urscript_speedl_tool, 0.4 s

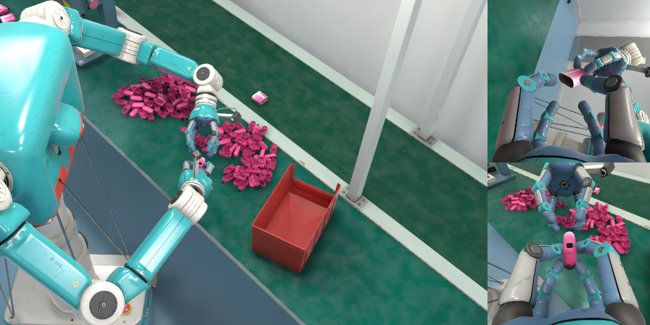R -77 1223 975, 7 47 88, 65 65 -40, 21, tips 0 -16 122, 19 0 123, 0 19 122, -16 0 122. L -74 1226 1047, -5 37 -93, 69 -66 -30, 45, tips 0 29 123, 29 0 123, 0 -29 123, -29 0 123. Camera 1376, 3 77 63, 100 -3 0

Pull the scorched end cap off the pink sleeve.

speedl(in_tool([0.000, 0.000, 0.000, 0.00, 0.00, 0.00]), a=5) # right
rq_move(242) # right
set_thumb([0.003, -0.002, 0.002]) # right
set_index([-0.001, 0.003, -0.001]) # right
set_middle([0.000, 0.000, 0.000]) # right
set_ring([0.000, 0.000, 0.000]) # right
speedl(in_tool([0.002, 0.011, 0.054, -0.16, -0.20, -0.01]), a=5) # left
rq_move(168) # left
set_thumb([0.000, 0.005, 0.003]) # left
set_index([0.006, 0.000, 0.003]) # left
set_middle([0.000, -0.006, 0.002]) # left
set_ring([-0.006, 0.000, 0.003]) # left
